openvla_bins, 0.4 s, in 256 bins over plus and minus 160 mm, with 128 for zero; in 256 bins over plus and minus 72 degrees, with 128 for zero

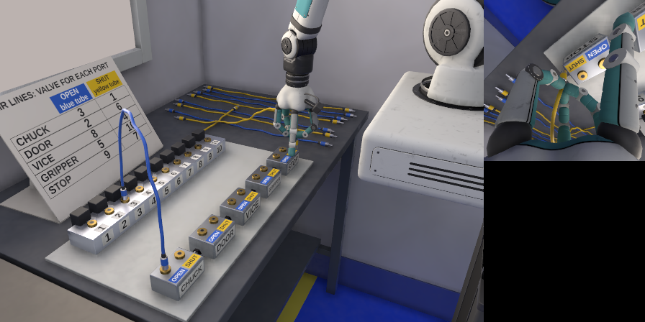R 144 -68 1180, 1 87 49, -88 -22 41, 2, tips 0 -12 133, 100 -33 140, 6 3 132, -5 6 132, -89 -29 145. Base. Camera 1442, -1 -88 -47

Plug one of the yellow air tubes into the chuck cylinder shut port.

127 130 125 126 128 128 0 128 128 128 128 128 128 128 128 128 128 128 128 128 128 128 128 128 128
